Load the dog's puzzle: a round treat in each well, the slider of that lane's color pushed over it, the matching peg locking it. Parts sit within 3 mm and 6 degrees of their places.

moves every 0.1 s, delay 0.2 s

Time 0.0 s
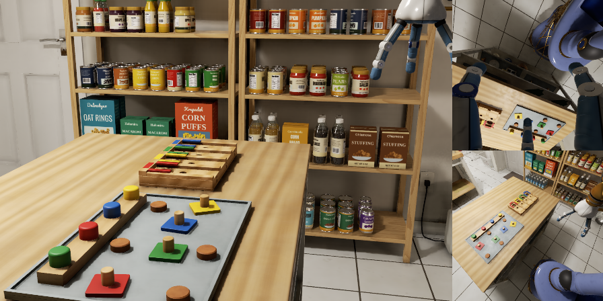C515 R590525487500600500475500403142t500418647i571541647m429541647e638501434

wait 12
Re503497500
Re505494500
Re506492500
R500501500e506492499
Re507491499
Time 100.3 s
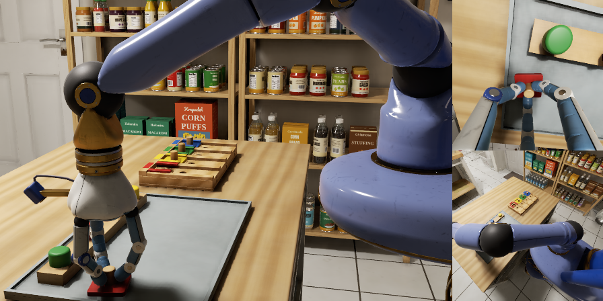C515 R461584406500600500552500585015t500487648i514508648m485509647e533486413

R501480500t500516490i479488486m520488487
R500475500t500515491i480489487e506491500
R500477500
R500483500
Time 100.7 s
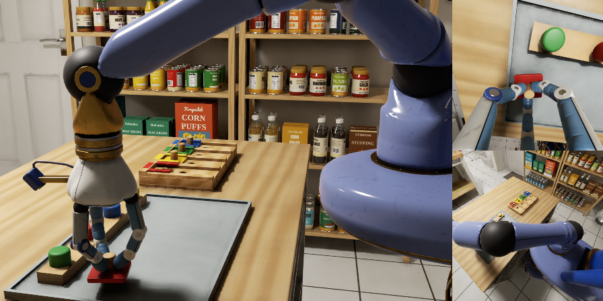C515 R461576406500600500552500585011t500489646i513507646m486508646e535482414

R499490501t500514493
hold
R500500500
hold
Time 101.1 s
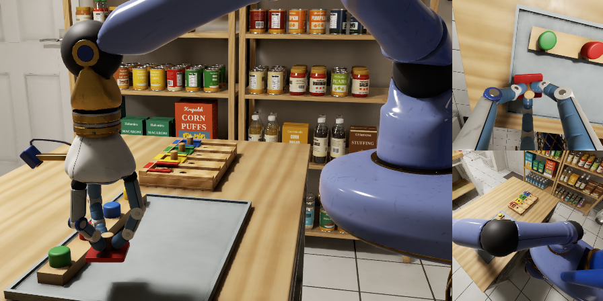C515 R461572406500600500552500586011t500489646i513507646m486508646e536481414

hold
R502494509
R504489520499501500500
R506488534498502500500
R507491545498503500500t500514492i480491488
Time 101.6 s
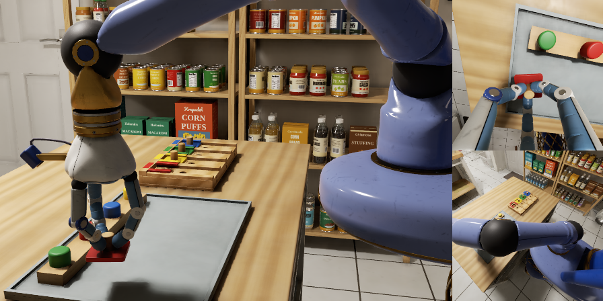C515 R461570409500600500552500585011t500489646i513507646m486508646e537478416

R508494551499503500500
R509496554499503500500
R510499555499503499500
R509500556499503499500
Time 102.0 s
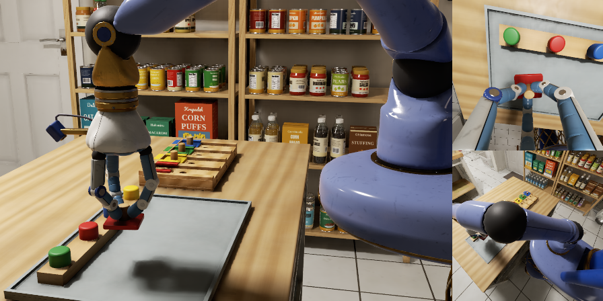C515 R464567428499600497555503583011t500489646i513507646m486508646e537469425

R509500555499503500500e494491521
R509500555499503500500e494493521
R510500555499503499500e493494523
R510500555498503499500e492495525
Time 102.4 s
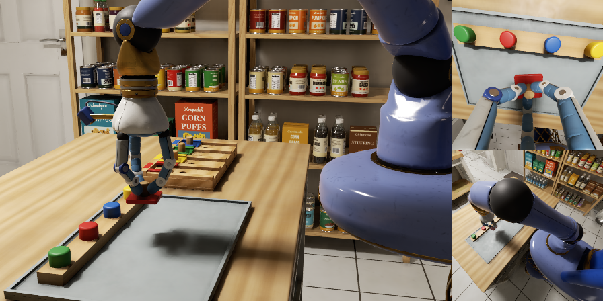C515 R468567452499600495559505580011t500489646i512507646m486508646e535464434

R509499554498503500500
R509499554499503500500
R509499554499503500500
R509499554499503499500
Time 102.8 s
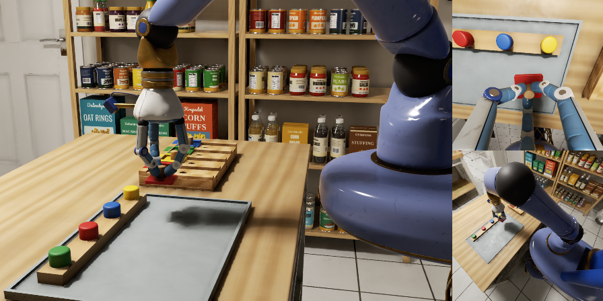C515 R472567475499600492563507578011t500489646i512507646m486508646e531462446

R509499554499503499500
R509500554499503500500
R509502552499503500500
R508505547499503500500
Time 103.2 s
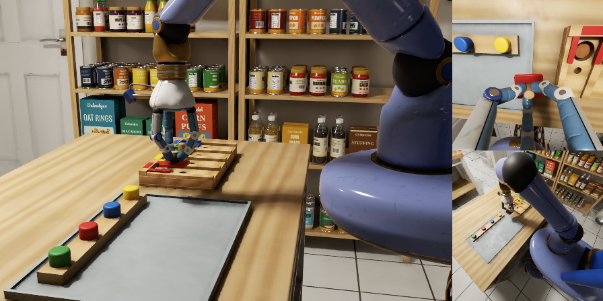C515 R476567498500599489566508575011t500489646i512507646m486508646e527463459

R506508537499503500500
R505510527i479491488m520489488e491511516
R503512516e492510509
R502513508e494508506
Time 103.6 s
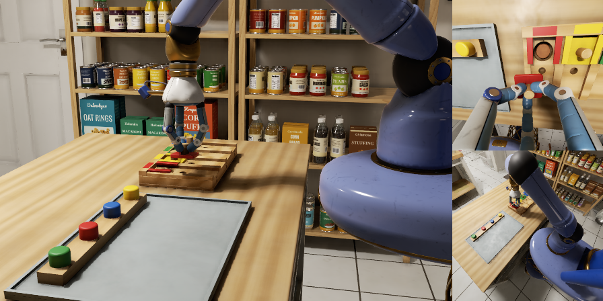C515 R479569517500599487569509572011t500490646i512507646m486508646e522468470

R501508503e497504503
Re499502501
R500500500
hold
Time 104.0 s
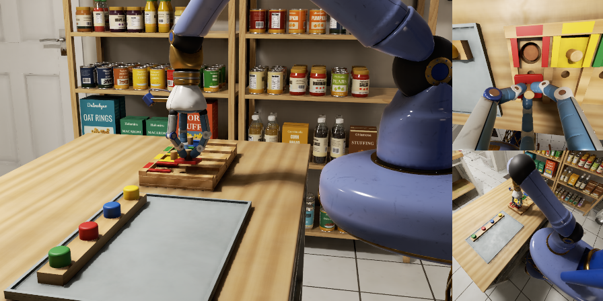C515 R480574520500599488569509572011t500490646i512507646m486508646e521470471

hold
R499505501500499500500
R499510501
R499511501499499501500
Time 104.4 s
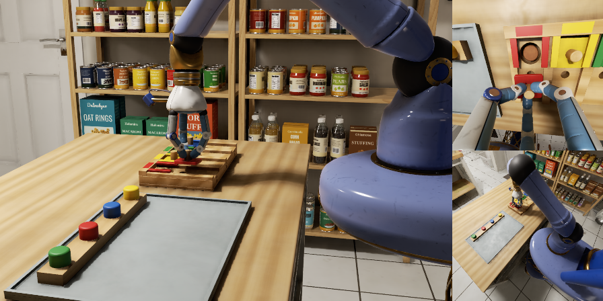C515 R479574520500599488569509572011t500490646i512507646m486508646e520471471

R500508501
R501505503
R501503504501500500500
R500503502504500499500
